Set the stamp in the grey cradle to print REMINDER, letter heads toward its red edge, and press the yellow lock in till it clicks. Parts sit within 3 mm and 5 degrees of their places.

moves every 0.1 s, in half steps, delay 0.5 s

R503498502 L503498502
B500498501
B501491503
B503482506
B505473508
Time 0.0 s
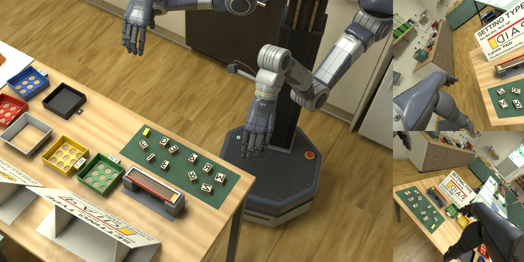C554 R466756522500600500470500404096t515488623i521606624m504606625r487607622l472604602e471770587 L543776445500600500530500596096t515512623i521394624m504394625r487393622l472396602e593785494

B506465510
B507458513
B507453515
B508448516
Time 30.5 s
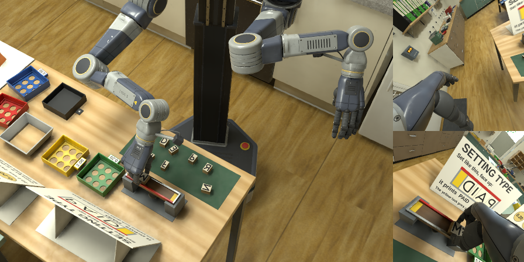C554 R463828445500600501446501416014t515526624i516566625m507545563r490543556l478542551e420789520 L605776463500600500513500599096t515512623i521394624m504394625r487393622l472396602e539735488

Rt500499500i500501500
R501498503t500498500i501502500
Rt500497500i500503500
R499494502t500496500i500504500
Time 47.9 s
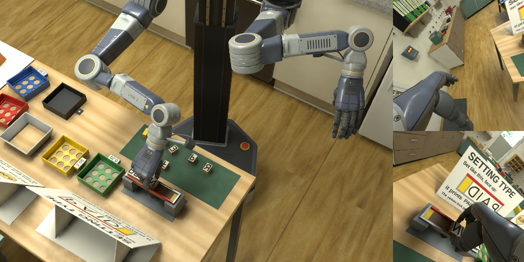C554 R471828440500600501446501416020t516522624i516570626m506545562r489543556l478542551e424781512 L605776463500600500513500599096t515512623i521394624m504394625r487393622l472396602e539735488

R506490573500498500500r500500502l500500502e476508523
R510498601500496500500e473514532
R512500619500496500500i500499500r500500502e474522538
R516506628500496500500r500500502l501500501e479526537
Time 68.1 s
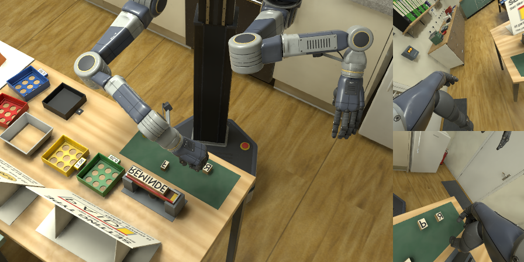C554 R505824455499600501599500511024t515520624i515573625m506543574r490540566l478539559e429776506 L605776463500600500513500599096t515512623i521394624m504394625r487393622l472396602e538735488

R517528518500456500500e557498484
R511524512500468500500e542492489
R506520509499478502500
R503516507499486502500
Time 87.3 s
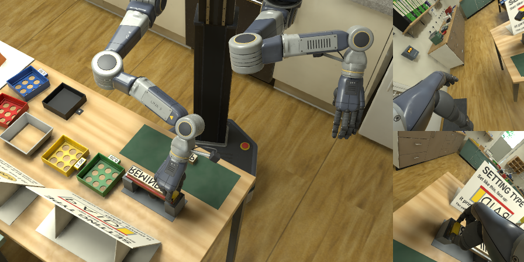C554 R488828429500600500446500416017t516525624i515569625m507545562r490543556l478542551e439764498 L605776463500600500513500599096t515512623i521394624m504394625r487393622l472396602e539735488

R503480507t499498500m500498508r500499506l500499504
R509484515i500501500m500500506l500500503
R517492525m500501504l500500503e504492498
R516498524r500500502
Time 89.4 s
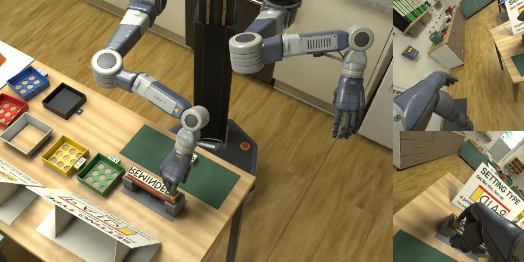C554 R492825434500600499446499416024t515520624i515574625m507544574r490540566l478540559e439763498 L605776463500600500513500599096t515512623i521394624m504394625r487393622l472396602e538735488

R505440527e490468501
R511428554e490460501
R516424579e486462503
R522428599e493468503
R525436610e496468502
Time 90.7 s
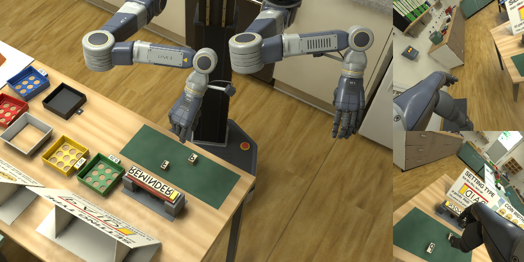C554 R500797469500600499446499416024t515520624i515574625m507544574r490540566l478540559e437740500 L605776463500600500513500599096t515512623i521394624m504394625r487393622l472396602e538735488

R498500503
hold
hold
hold
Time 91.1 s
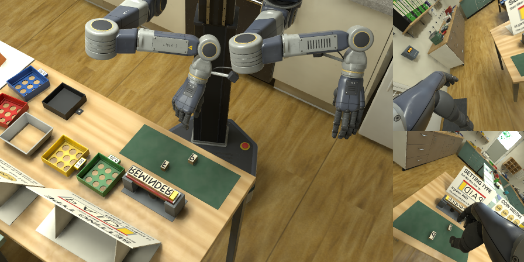C554 R501796476500600500446500416024t515520624i515574625m507544574r490540566l478540559e439734500 L605776463500600500513500599096t515512623i521394624m504394625r487393622l472396602e538735488

hold
hold
hold
hold
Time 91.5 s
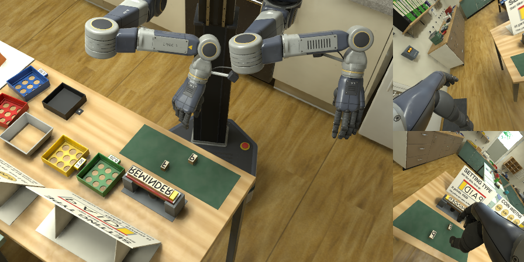C554 R501796476500600500446500416024t515520624i515574625m507544574r490540566l478540559e439734501 L605776463500600500513500599096t515512623i521394624m504394625r487393622l472396602e538735488

hold
hold
hold
hold
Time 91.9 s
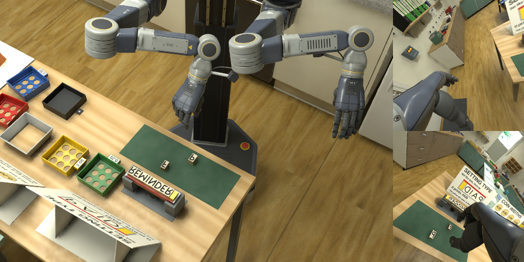C554 R501796476500600500446500416024t515520624i515574625m507544574r490540566l478540559e439734501 L605776463500600500513500599096t515512623i521394624m504394625r487393622l472396602e538735488

hold
hold
hold
hold
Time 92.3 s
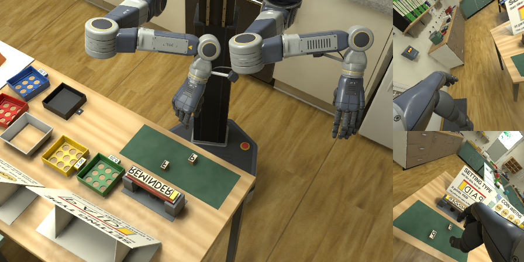C554 R501796476500600500446500416024t515520624i515574625m507544574r490540566l478540559e439734501 L605776463500600500513500599096t515512623i521394624m504394625r487393622l472396602e538735488

done
